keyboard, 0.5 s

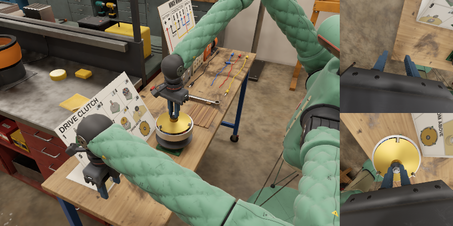R 5 640 825, 0 100 0, -79 0 62, 18. L -179 609 447, 0 100 0, 44 0 90, 46. Base. Camera 807, -1 61 79, 100 2 0

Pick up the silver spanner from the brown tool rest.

R> r5 q1 z12
